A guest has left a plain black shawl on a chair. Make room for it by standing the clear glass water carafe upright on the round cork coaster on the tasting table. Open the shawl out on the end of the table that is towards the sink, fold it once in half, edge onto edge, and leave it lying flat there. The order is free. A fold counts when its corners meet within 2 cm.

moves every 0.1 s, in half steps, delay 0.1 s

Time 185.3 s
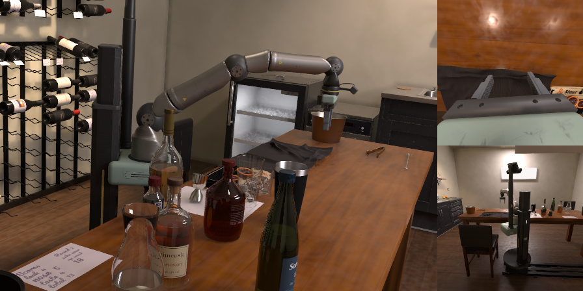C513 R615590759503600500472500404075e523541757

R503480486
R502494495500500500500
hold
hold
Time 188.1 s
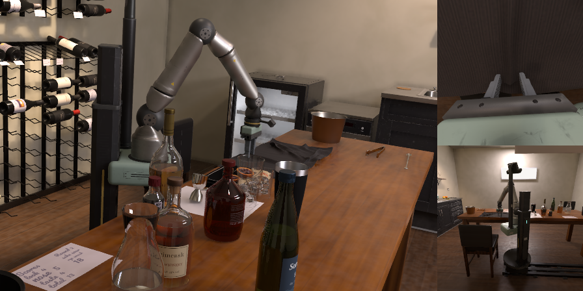C513 R546635794500600500457500410040e489511768

hold
hold
hold
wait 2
R492490501
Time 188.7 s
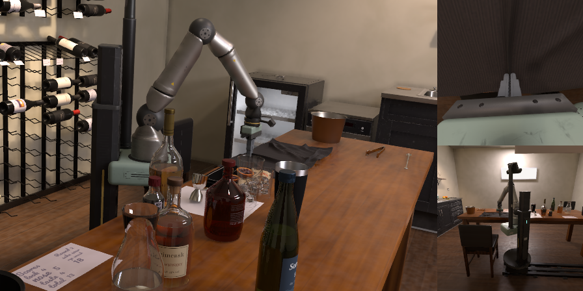C513 R546634794500600500457500410002e489511768

R482482503
R472486505
R468496506
R468500506
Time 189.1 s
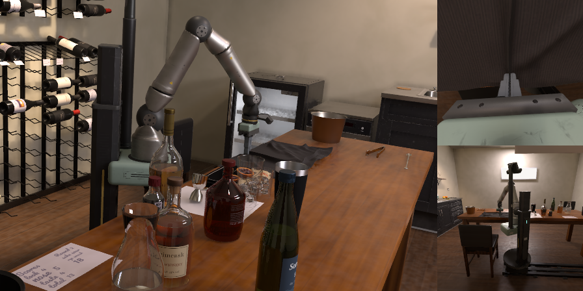C513 R542632795500600500457500410002e484509768

R470502506
R480502504
R494500500
hold
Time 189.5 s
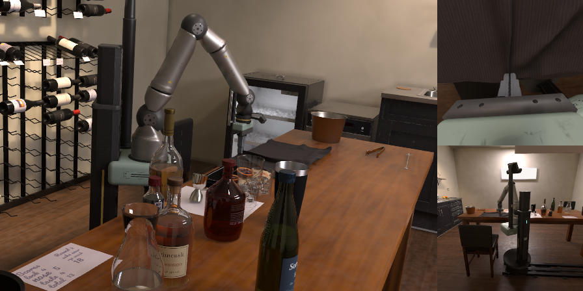C513 R536632796500600500457500410002e481507769

hold
hold
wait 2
R498508494
R494514491500498500540
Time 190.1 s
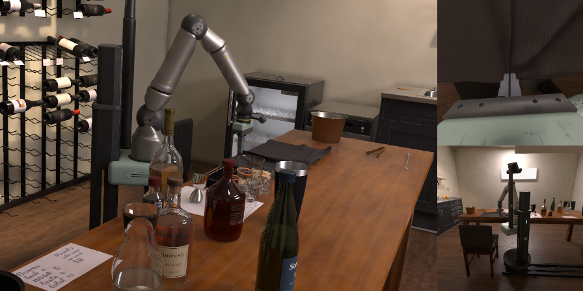C513 R536632796500600500457500410002e481507769

R495510493500498500540
R499504498500500500540
hold
R499500498
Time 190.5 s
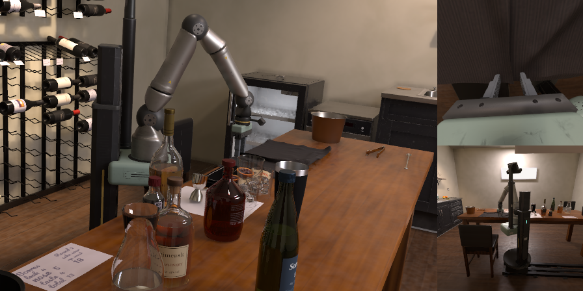C513 R536634795500600500458500409045e482508769

R495500487
R492500475
R489500468
R489500468
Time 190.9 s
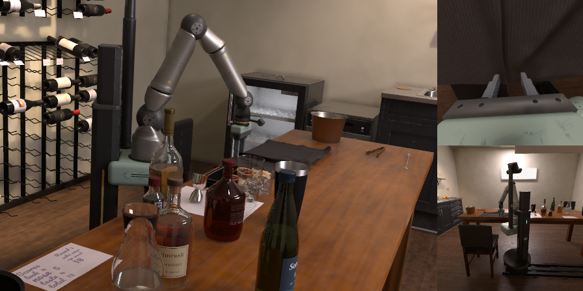C513 R534634791500600500458500409045e481507768

R489500468
R489500468
R489500468
R488500470
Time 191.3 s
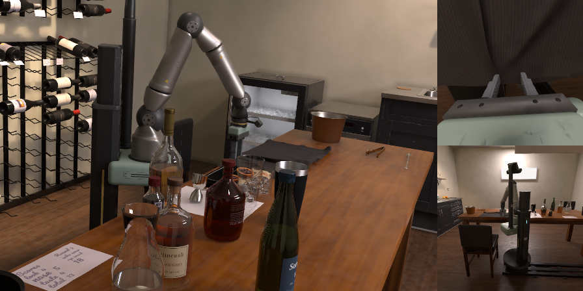C513 R532634784500600500458500409045e477506766

R485500469
R485500469
R486500471
R490500474
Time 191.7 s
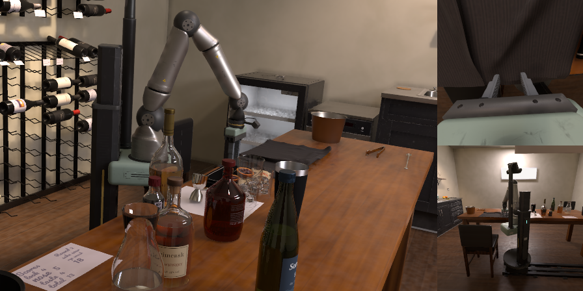C513 R529634777500600500458500409045e474505764

R493500483
hold
hold
hold
R502478499
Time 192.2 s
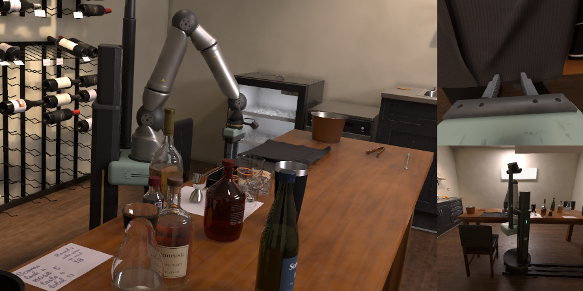C513 R527634774500600500458500409045e473504763

R506456498
R513446495500502500500
R526446490500506500500
R546450479500514500500
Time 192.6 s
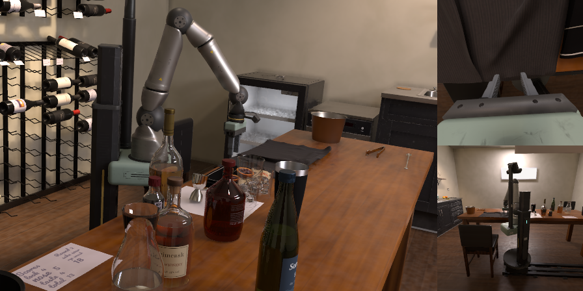C513 R529626774500600500457500410045e467503764

R566454471500520500500
R580458468500526500500
R582456467500526500500
R579458466500524500500e542512481
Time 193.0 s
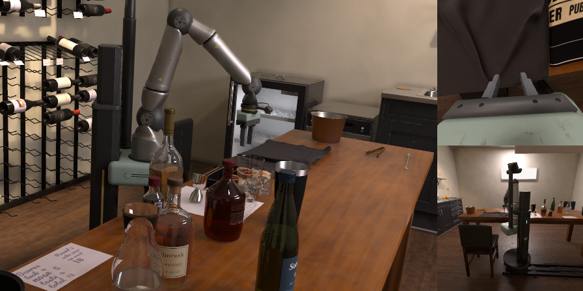C513 R540617769500600500447500415045e469503762

R572462469500524500500
R557472477500518500500
R540480486499512498500
R520488492
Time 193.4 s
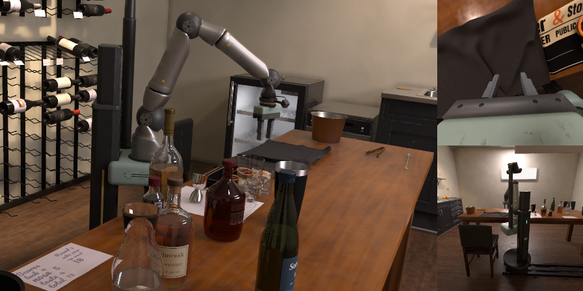C513 R558607761500600500431500427045e478506759

R506496498500502500500
hold
hold
R510504515499492498540
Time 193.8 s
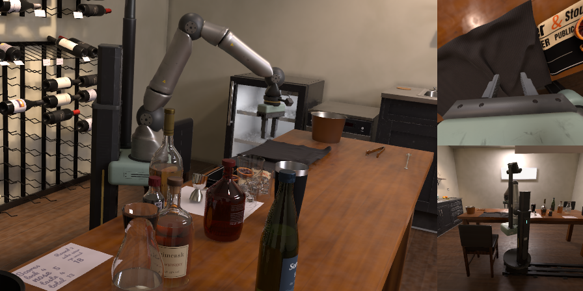C513 R560606760500600500429500429045e479507758

R524508531499482498540
R533510545499474498540
R539512553501470497526
R544514560501466497500
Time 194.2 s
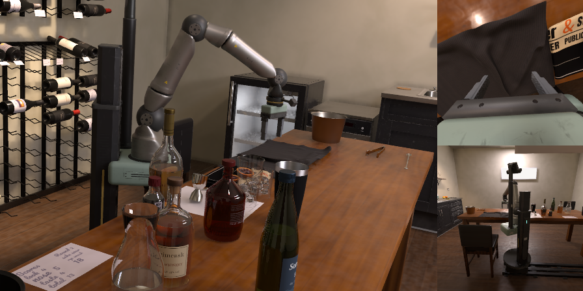C513 R565607766501600500438500421093e483508759

R546516561501466497500
R545514564500466496500
R546514561499464496500
R547514563499464498500
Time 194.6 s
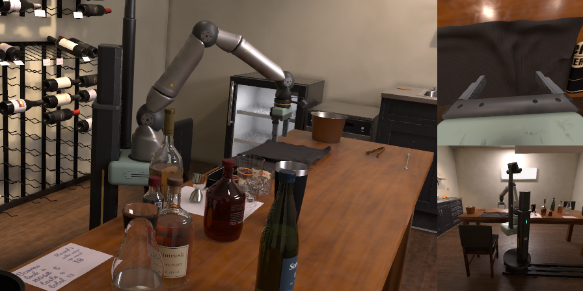C513 R575610779503600500461502408110e493513761

R547516563501466497500
R544516562500466496500
R544514562500464496500
R547514563500464496500
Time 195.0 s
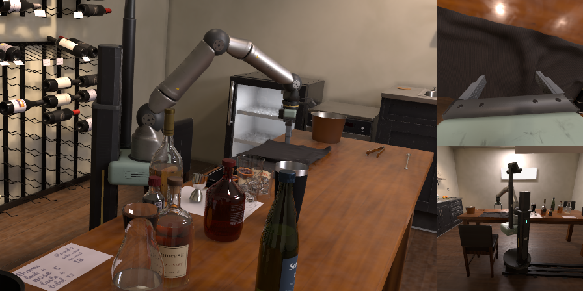C513 R585614793504600501487502401110e504520764

R547514563501466497500
R545516564501466497500
R544516562500466496500
R545514564500464496500
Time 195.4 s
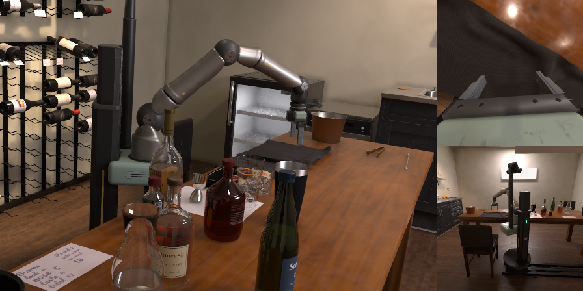C513 R596617807506600503514502401110e514529769

R546514561499464496500e545558527
R546516561499466496500
R544516562501466497500
R536520552501468497500
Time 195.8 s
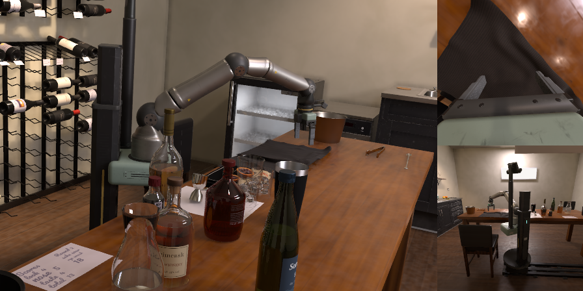C513 R606620821507600504540501408110e524542776

R529526540501474497500
R519536527501486497500
R512550514
R505550507
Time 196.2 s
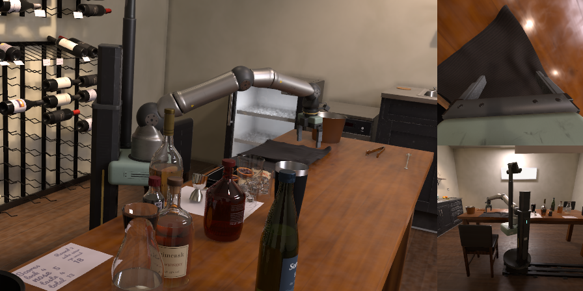C513 R612626830507600506557501418110e530554783

R501542502
R500524500
hold
hold
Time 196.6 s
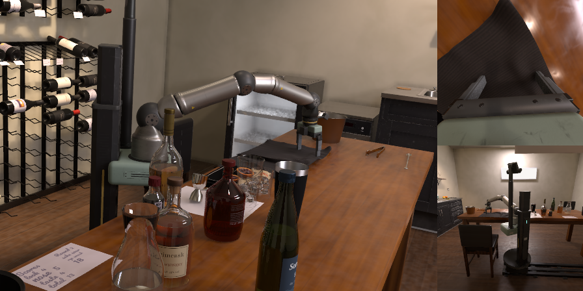C513 R613635831508600506557501418110e531558784

R500500500500498500500
R500502500
R500502500500500500500
R500504500
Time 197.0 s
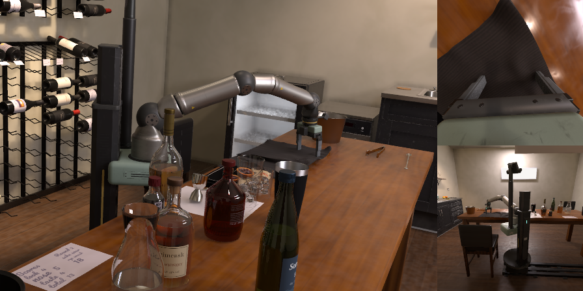C513 R613635831508600506557500418110e531558784

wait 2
R500506500
R506506504503500497500
R524504516507498491500
R539504527510498487500
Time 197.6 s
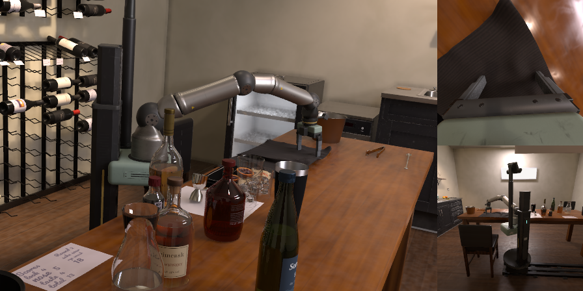C513 R613635831508599506557500418110e531558784

R545504531513498484500
R545504531513496484500
R545506531513496484500
R545506531515498483500
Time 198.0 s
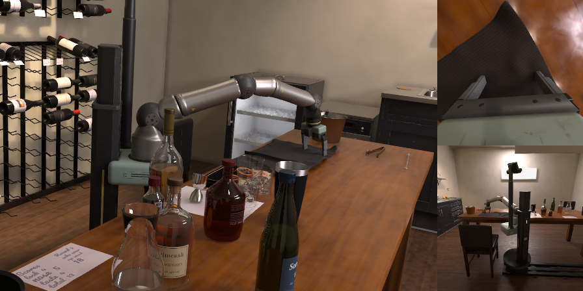C513 R622635837520597514559500419110e533562786

R545506531515498483500
R546506533515496483500
R544506534515496483500
R537506528512498487500
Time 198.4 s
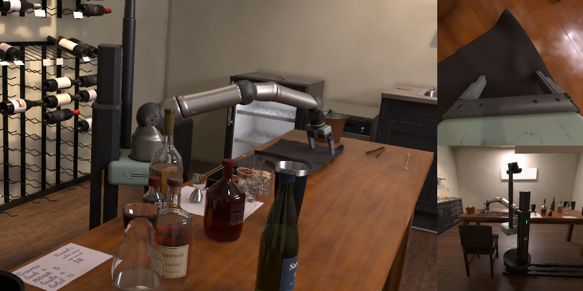C513 R632634843531592524561500421110e534569788

R521506515
R507506506503500497500
hold
hold
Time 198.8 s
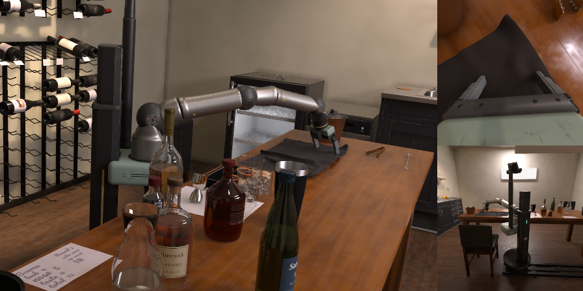C513 R637634847537588529561500421110e535572789

hold
hold
R500480500
R500456500
R499436492
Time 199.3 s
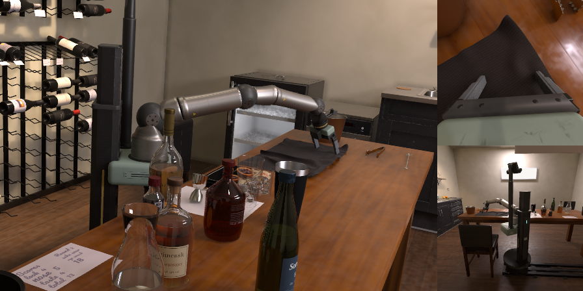C513 R637633847537588529561500421110e535572789

R496434480499502503500
R491440456497512510500
R484452433495524515500
R479460416494530517500
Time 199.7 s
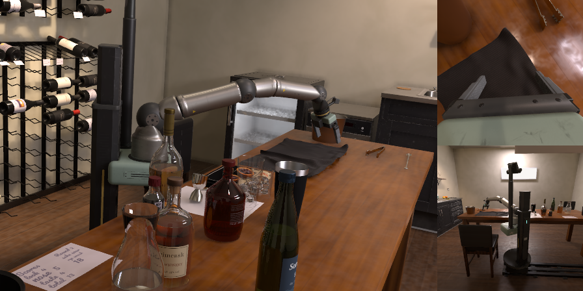C513 R636619842536589527558501419110e533565787

R478462409495530519500
R479464405495530519500
R477464406495530519500
R475464407495530519500
